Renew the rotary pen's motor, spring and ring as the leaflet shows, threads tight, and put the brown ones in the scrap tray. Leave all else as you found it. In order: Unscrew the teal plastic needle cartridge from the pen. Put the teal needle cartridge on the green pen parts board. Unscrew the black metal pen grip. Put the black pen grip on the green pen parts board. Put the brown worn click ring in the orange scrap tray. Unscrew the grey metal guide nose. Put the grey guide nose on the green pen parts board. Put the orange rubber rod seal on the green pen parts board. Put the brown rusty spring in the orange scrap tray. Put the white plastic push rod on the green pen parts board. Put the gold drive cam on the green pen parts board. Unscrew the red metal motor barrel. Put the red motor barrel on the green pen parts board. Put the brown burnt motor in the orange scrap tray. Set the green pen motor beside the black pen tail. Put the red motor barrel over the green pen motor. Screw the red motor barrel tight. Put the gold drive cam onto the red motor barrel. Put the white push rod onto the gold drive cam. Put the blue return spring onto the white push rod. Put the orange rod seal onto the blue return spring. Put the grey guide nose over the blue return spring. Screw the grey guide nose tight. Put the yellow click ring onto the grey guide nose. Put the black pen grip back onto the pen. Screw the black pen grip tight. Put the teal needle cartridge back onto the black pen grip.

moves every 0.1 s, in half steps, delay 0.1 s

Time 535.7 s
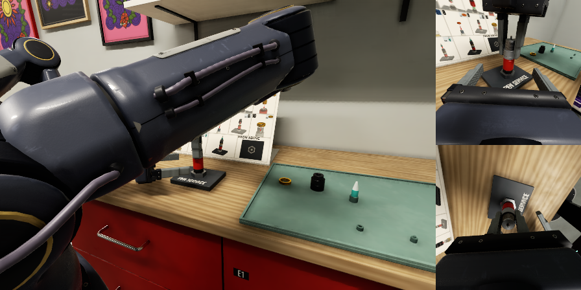C516 R483551401500600500478500403029e520489332 L474555397592510539539500408110e383484399

R498500496500584500500e496490500
R498500496498584501500
R499500498498584501500
R498500496498584501500e494490502
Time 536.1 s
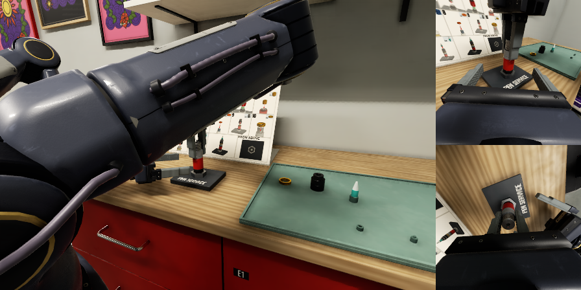C516 R483551401500600500426500433029e519485331 L474555398592510539539500408110e383484398

R498500496500584500500
R498500496500584500500
R498500496498584501500e493490503
R498500496498584501500
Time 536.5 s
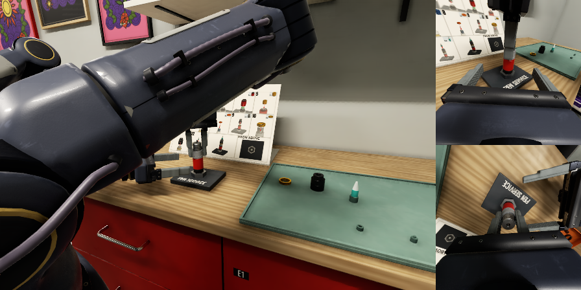C516 R483551401500600501401500489029e517482331 L474555397592510539539500408110e383484399

R498500496498584501500
R497500497498582501500e492490501
R497500497498582501500
R497500497498566501500
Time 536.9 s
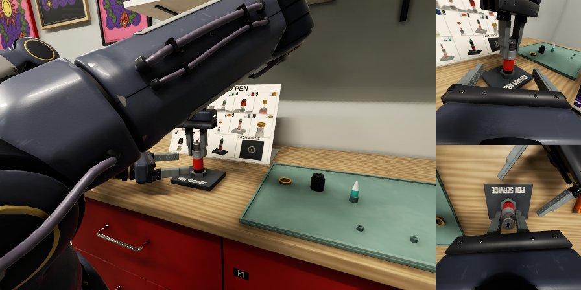C516 R483551401500600500412500548029e516479331 L474555397592510539539500408110e383484399

R497500497498548501500
R497500497500526500500
hold
hold
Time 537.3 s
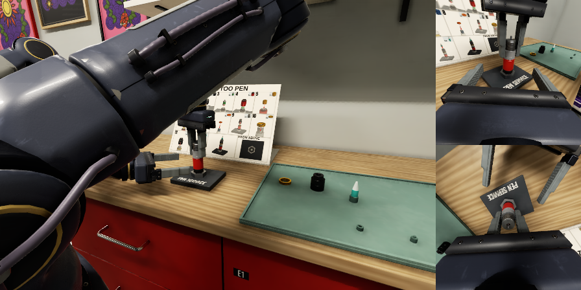C516 R483551401501600500430500572029e514477331 L474555397592510539539500408110e383484399

hold
R497500497499522503500e502506504
R497500497499544503500
R497500497498552501500
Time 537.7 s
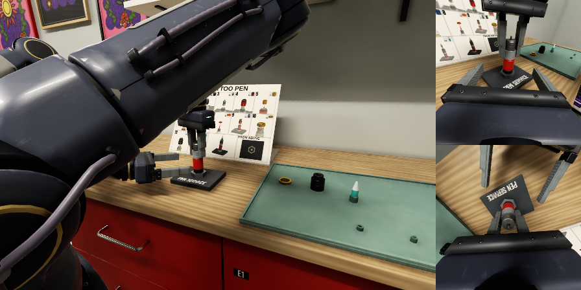C516 R484551401500600500438500579029e514477331 L474555397592510539539500408110e383484399

R497498497498548501500
R497498497501532502500e498502501
hold
hold
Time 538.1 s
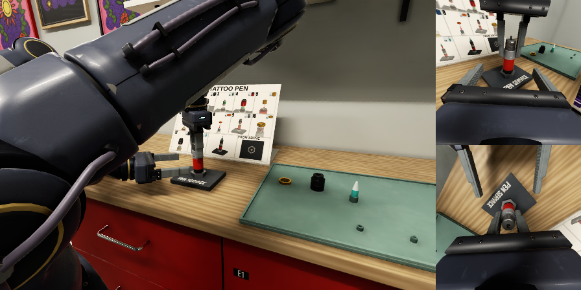C516 R483551401500600500461500592029e514476331 L473555398592510539539500408110e383484398

hold
R499498498500524500500
R499498498500546500500
R499498498499554498500
